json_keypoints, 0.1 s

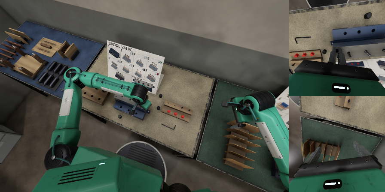R 507 -436 231, 0 0 -100, 95 32 0, 110. L 450 33 136, 0 0 -100, 37 93 0, 8. Base. Camera 209 -113 942, 36 18 -92, 31 -95 -7
{"right": {"points": [506.7, -435.9, 350.8, 445.2, -457.1, 230.8, 568.3, -415.1, 230.8]}, "left": {"points": [449.3, 33.9, 256.2, 455.0, 46.7, 136.2, 444.6, 20.2, 136.2]}, "base": [0.0, 0.0, 0.000]}

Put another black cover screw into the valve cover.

{"right": {"points": [506.5, -436.0, 351.0, 445.1, -457.2, 231.0, 568.1, -415.2, 231.0]}, "left": {"points": [448.8, 34.0, 255.5, 456.5, 40.1, 135.5, 441.3, 26.9, 135.5]}, "base": [0.0, 0.1, 0.000]}
